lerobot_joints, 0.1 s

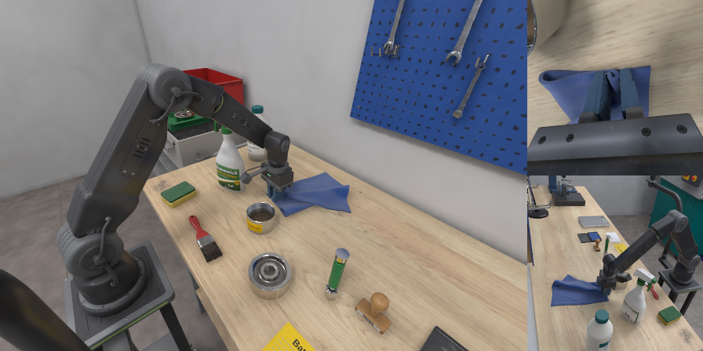R joints -8 35 96 0 49 10, 470 14 26, 0 0 -100, 5 100 0, 15. Camera 74 -430 505, 51 65 -56, 79 -61 0
{"j1.pos": -7.7, "j2.pos": 35.0, "j3.pos": 95.7, "j4.pos": -0.2, "j5.pos": 49.4, "j6.pos": 10.4, "grip.pos": 16}

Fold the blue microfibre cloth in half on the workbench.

{"j1.pos": -7.7, "j2.pos": 34.8, "j3.pos": 95.7, "j4.pos": -0.2, "j5.pos": 49.6, "j6.pos": 10.4, "grip.pos": 36}
